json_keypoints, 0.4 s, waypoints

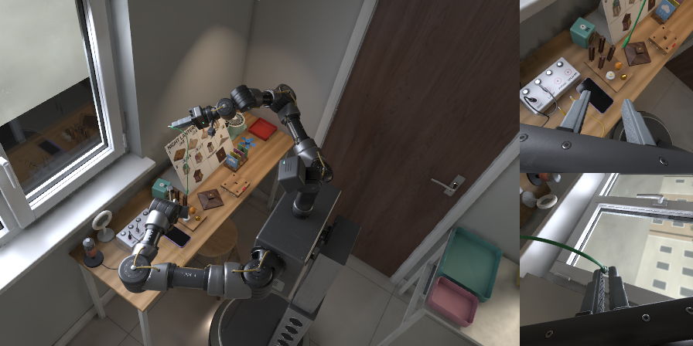R 639 -112 593, 71 59 -38, 5 49 87, 8. L 524 52 299, 26 -53 -81, -90 -44 1, 45. Base. Camera -43 867 1744, 19 -63 -76, -88 -46 15
{"right": {"points": [553.2, -182.5, 638.3, 638.2, -118.7, 580.8, 639.7, -104.8, 605.4]}, "left": {"points": [493.2, 115.8, 395.7, 495.0, 37.8, 298.9, 553.0, 66.6, 298.5]}, "base": [0.0, 0.0, 0.000]}

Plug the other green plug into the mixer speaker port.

{"right": {"points": [553.4, -182.6, 638.6, 638.5, -117.7, 583.0, 639.8, -105.9, 603.9]}, "left": {"points": [476.5, 23.3, 346.3, 492.3, -52.6, 249.1, 544.3, -14.0, 249.0]}}
